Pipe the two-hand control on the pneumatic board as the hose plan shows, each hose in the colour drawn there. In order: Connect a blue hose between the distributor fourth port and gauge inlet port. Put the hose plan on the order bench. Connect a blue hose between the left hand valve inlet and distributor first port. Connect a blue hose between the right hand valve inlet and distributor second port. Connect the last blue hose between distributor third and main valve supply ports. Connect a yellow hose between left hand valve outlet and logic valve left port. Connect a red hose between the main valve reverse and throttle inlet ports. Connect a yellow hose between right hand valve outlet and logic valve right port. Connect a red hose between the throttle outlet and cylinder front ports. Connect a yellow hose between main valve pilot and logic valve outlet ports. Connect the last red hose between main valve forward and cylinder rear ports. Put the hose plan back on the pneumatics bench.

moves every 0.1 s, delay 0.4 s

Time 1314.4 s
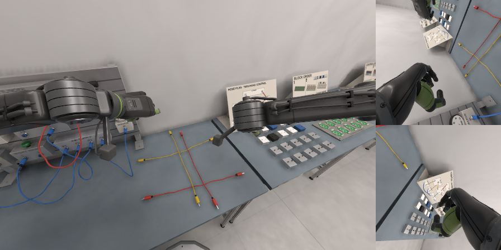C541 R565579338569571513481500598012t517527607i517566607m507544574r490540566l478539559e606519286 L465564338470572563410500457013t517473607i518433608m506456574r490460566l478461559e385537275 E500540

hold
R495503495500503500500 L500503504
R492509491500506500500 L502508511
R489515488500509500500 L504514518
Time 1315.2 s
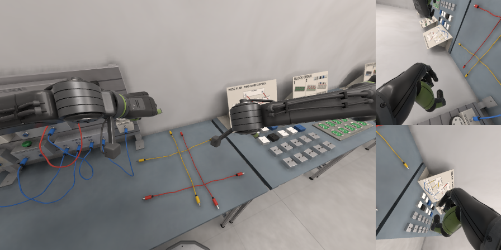C541 R565580337569571511485500599012t517527607i517566607m507544574r490540566l478539559e603519288 L466565339470572563410499457013t517473607i518433608m506456574r490460566l478461559e386537277 E500540

R480524478500516500500e451495516 L506521528501501500500
R481524479500516500500e454501514 L505521529501501500500
R482524479500516500500 L505522529
R482524479500516500500 L506521529502501500500
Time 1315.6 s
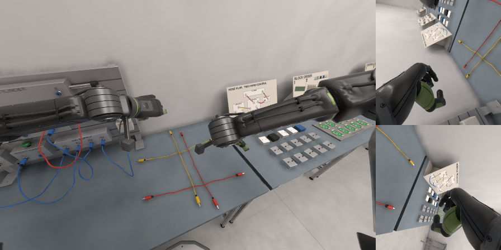C541 R558589330570571498502500600012t517527607i517566607m507544574r490540566l478539559e589520297 L468573350470571563409499458013t517473607i518433608m506456574r490460566l478461559e390541283 E500540

R482524480500516500500 L506521529
R482523481500516501500 L506521530502501501500
R482522483500515501500 L507521529
R483519486500515500500 L507521529501501500500
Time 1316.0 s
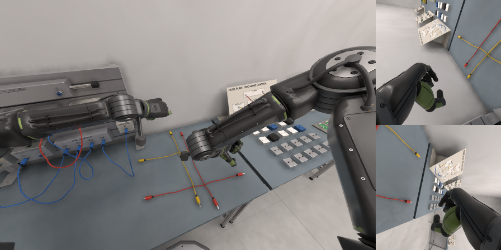C541 R550600320568571482526500597012t517527607i517566607m507544574r490540566l478539559e571522304 L470583363470570564409499458013t517473607i518433608m506456574r490460566l478461559e395546289 E500540

R483517489500515500500e480519504 L506521529501501500500e518509513
R483516490500516500500 L504523527501501500500
R483516491500516500500e488526504 L504524523502501500500
R483516491500515501500e494531504 L503529519502500500500
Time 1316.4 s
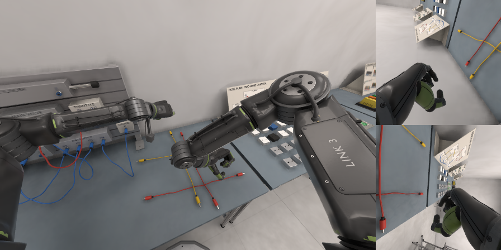C541 R540612311561571465550500587012t517527607i517566607m507544574r490540566l478539559e560532308 L472594378470569566409499460013t517473607i518433608m506456574r490460566l478461559e402552295 E500540

R484517491500515501500e494532503 L502533516
R484516490500516500500 L501534514502500501500
R483515490500516500500 L501533515
R482516490500515500500 L500535514501499500500
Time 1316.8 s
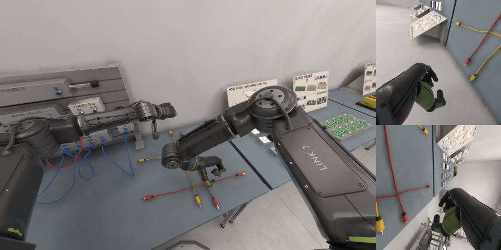C541 R532619306551571452569499573012t517527607i517566607m507544574r490540566l478539559e552541310 L474604390471568567408499461013t517473607i518433608m506456574r490460566l478461559e409556300 E500540

R482517490500515501500 L500534514501499500500
R484517489500515501500 L500534511
R486518490501514500500e495525497 L501534508502500501500
R492523494501509500500 L501532504
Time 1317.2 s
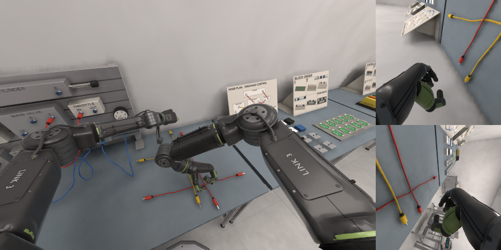C541 R524626302539571441584499555012t517527607i517566607m507544574r490540566l478539559e549553311 L474619398470567568408499460013t517473607i518433608m506456574r490460566l478461559e415565302 E500540

R498528497e498529495 L501530500
R501524498 L501522499
R501516498 L501515498
R501507499 L501506498500500500500
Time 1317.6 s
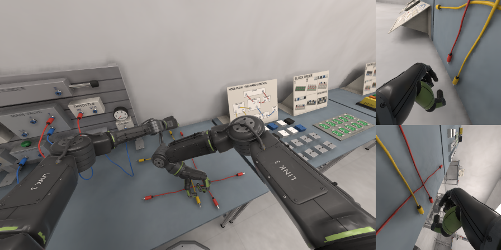C541 R516634298525571435594499535012t517527607i517566607m507544574r490540566l478539559e545562309 L474634403469566569409499460013t517473607i518433608m506456574r490460566l478461559e423575303 E500540

R501502499e502506499
L501498499
hold
hold
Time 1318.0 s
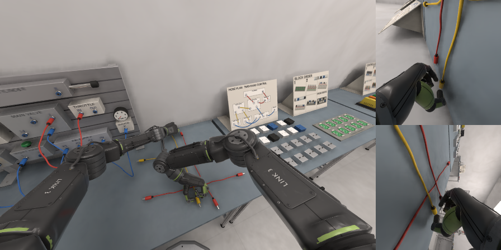C541 R515644297523571434595499532012t517527607i517566607m507544574r490540566l478539559e544571308 L474645404469565569409499460013t517473607i518433608m506456574r490460566l478461559e428583302 E500540

L502498499
L503499499
L503500499
L502501498
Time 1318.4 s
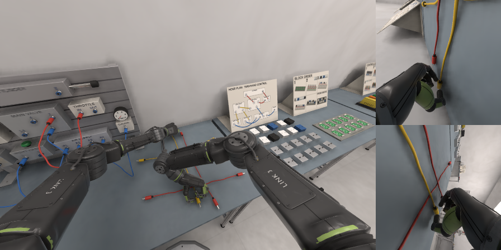C541 R515645297523571434595500533012t517527607i517566607m507544574r490540566l478539559e544573308 L474645404469565569409499460013t517473607i518433608m506456574r490460566l478461559e428583302 E500540

L501502498
L501502498
L501501499
L501502499
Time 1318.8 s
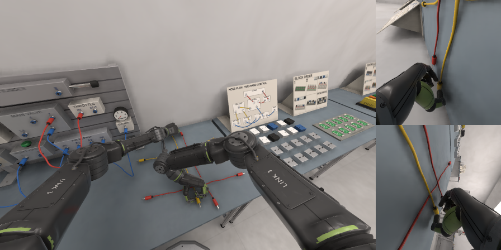C541 R515645297523572434595500533012t517527607i517566607m507544574r490540566l478539559e544573308 L475646404469565569409499459013t517473607i518433608m506456574r490460566l478461559e429583302 E500540

Lt501500500
L501498498
hold
hold
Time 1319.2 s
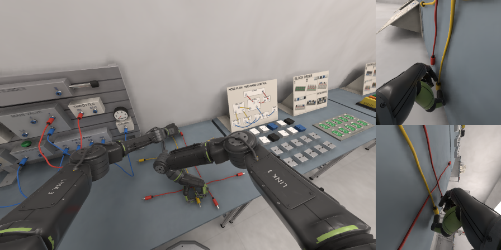C541 R515645297523572434595500533012t517527607i517566607m507544574r490540566l478539559e544573308 L475647404469565569409499459013t517473606i518433608m506456574r490460566l478461559e430584303 E500540

hold
hold
hold
Lt500495500i500505500
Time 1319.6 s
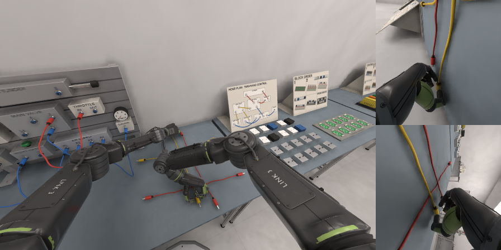C541 R515645297523571434595500533012t517527607i517566607m507544574r490540566l478539559e544573308 L475647404469566569409499460013t517473606i518433608m506456574r490460566l478461559e429584302 E500540

hold
Li500505500
Li501505500
Li501505500
L501500498t500503500i500505500
Lt500504500i500505500
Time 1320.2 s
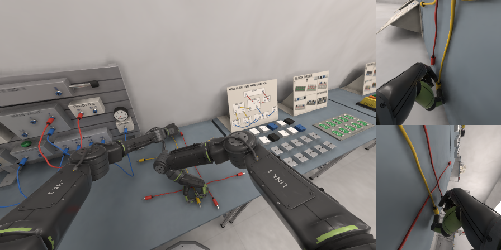C541 R515645297523572434595500533012t517527607i517566607m507544574r490540566l478539559e544573308 L475646404469566569409499459008t517469606i518436608m506456574r490460566l478461559e429584302 E500540

Lt500499500i500502499
Lt501494498i501504497m500500499r500500498l501500499
Lt501491497i501506496m500500497r500500497l501500497
Li501507496
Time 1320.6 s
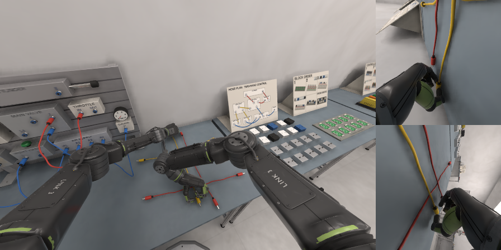C541 R515645297523572434595500533012t517527607i517566607m507544574r490540566l478539559e544573308 L475646404469565569409500460005t517469606i518441608m506456574r490460566l478461559e429584302 E500540

Lt501493497m500500497r500500497
Li502508496m500500497r500500497l501500498
Lm500500497l501500498
Lm500500497r500500497l500500498
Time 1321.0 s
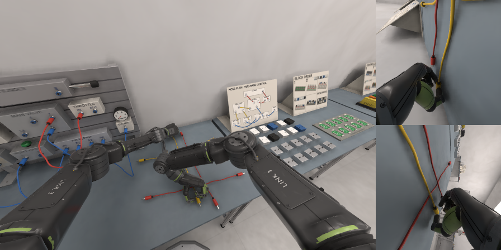C541 R515645297523572434595500533012t517527607i517566607m507544574r490540566l478539559e544573308 L475646404469565569409500459003t517467606i518442607m506456572r490460564l479461558e429584302 E500540

R501500499 Li501508496m500500497l500500498
R502502498
R503503498 Lm500500497r500499498l500499498
R502503499
R501502500
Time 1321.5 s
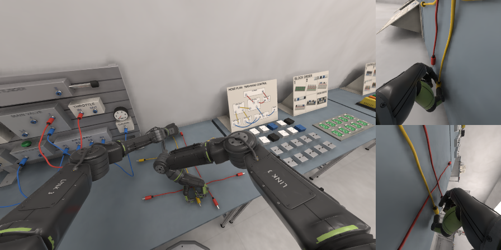C541 R515645297523572434595500533012t517527607i517566607m507544574r490540566l478539559e544573308 L475646404469565569409500459002t518466606i519442608m506456568r490460561l479461555e429584303 E500540

R501502499 Lm500499498r499499499l500499499
R501502499
R501502499
R500502499 Lt500494497r500499499l500499499
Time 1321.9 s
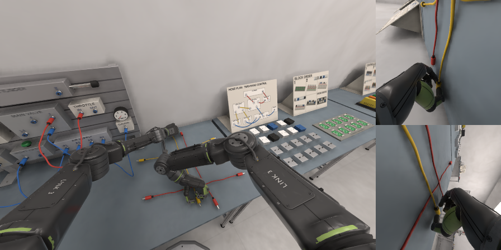C541 R516646297523571434595500533012t517527607i517566607m507544574r490540566l478539559e544574308 L475646404469565569409500460002t518466606i519442608m506456565r490460558l479460553e429584303 E500540

R501499499 L501499499
hold
Rt501499500
hold
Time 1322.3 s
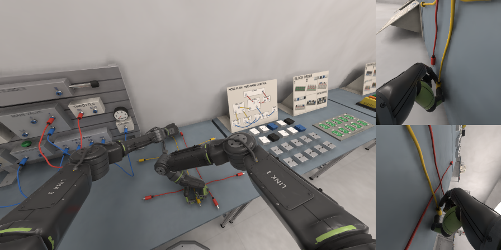C541 R516647297523571434595500533012t517528606i517566607m507544574r490540566l478539559e544574307 L475646404469565569409499460003t518466606i519442608m506455563r490459557l478459552e429584303 E500540

hold
hold
Rt501504500i501495500 Lt500496498i501506497r500499499
Lt500499499i500504498r500499500
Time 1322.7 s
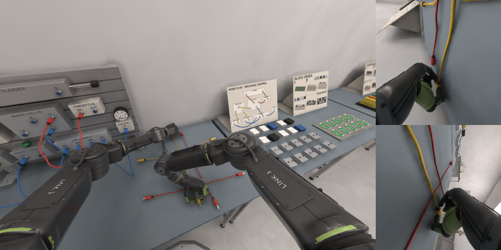C541 R516647297523572434595500533012t517528606i517566607m507544574r490540566l478539559e544574307 L475646404469566569409499460003t518466606i519442608m506455563r490458556l478458551e430583303 E500540

Lm500500501l500501501
R501500499t500503500i500495500 Lm500500502r500500501
Li501505498r500500501l501501501
Ri500496500
Rt500503500i500495500
R500500499t500498500i500500501
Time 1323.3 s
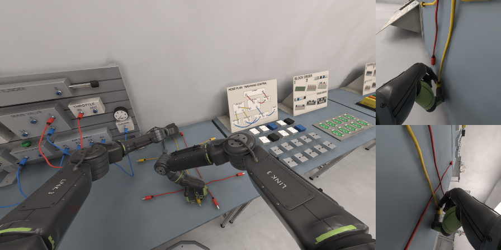C541 R516647297523572434595500533007t518530606i518562607m507544574r490540566l478539559e544574307 L475646404469566569409499460003t518466606i518442608m506455563r490457556l478458551e430584303 E500540

Rt500501499i500498499
Rt501504497i501496497m500500497r500500497l501501498
Rt501507497i501493496
Rt501507497m500500497r500500497l501501497 L501498498t500498499i501505497r500500501
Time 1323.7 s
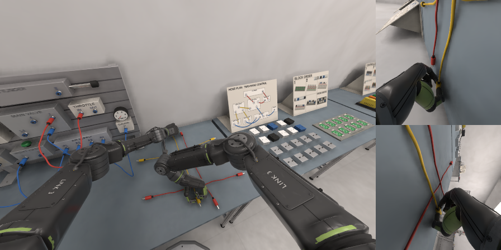C541 R516647297523572434595499533004t517532606i518559608m507544574r490540566l478539559e544574307 L475646404469566569409499459003t518467606i518442608m506455564r490457557l479459552e429584303 E500540

R501496500i502492496m500500497r500500497 L501495498
R501492500t501508497i502491496m500500497l500500498 L501491498r499500500
R501490500t500507497m500500497r500500497l500500498 L501489498
R500491499t500503499i500494498m500500497l500500498 L501490497
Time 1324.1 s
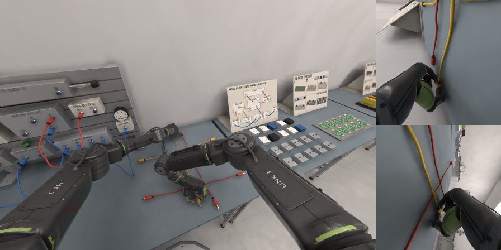C541 R515647297523572434595499533002t518533605i518558607m507544572r490540564l479539558e544574307 L475646404469566569409499460003t518467606i518442608m506455564r490457557l479459552e430583303 E500540

R500494499i500495498m500500497r500501497l500501498 L500493497
R501497499m500500497l500501498
Rr500501498
Rm500501498r500501499l500501498
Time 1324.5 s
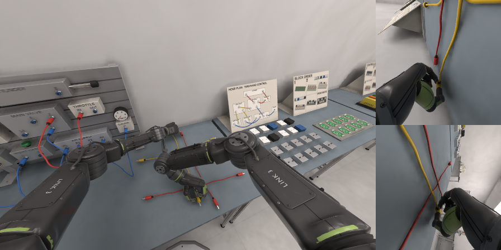C541 R515645297523572434595500533002t518534606i519558608m507544568r490540561l479540555e545573308 L475644404469565569409499460003t518467606i519442608m506455564r490458558l479459552e428582302 E500540

hold
hold
hold
L502498498
hold
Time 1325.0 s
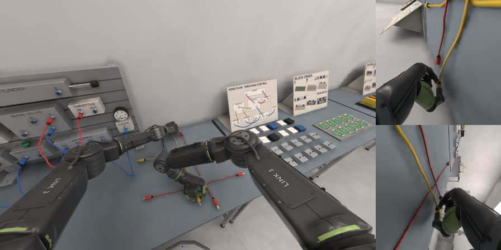C541 R515643297523572434595500533003t518534606i518558608m507545564r490542557l478541551e545572308 L475642403469566569409499459003t518467606i519442608m506455564r489458558l479459552e427581302 E500540

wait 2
R503492500500497500500e499490502 L501494497
R505484502500494501500 L501488495
R508477503500490501500e501475505 L502482494
R510471504500487500500 L502478493
R511467504500485500500e502465503 L503475492499500500500
